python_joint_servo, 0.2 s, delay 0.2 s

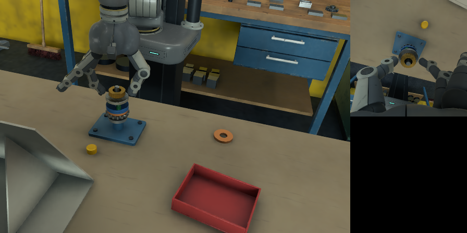R joints -22 14 -6 107 -18 70 64, 529 140 135, 0 0 -100, 36 -93 0, 54, tips 0 -39 175, 30 125 157, 0 38 178, -30 116 164. Torso joints 705. Camera 1144 482 565, -77 -23 -59, -34 94 8
arm.servo_j([-0.382, 0.242, -0.105, 1.861, -0.307, 1.222, 1.125])
arm.gripper.move(0.054)
arm.move_thumb(0.000, -0.039, 0.175)
arm.move_index(0.030, 0.125, 0.157)
arm.move_middle(0.000, 0.038, 0.178)
arm.move_ring(-0.030, 0.116, 0.164)
torso.move(0.705)

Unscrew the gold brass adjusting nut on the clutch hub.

arm.servo_j([-0.476, 0.247, -0.211, 1.862, -0.275, 1.220, 1.919])
arm.move_thumb(0.000, -0.040, 0.175)
arm.move_index(0.030, 0.124, 0.157)
arm.move_ring(-0.030, 0.121, 0.160)
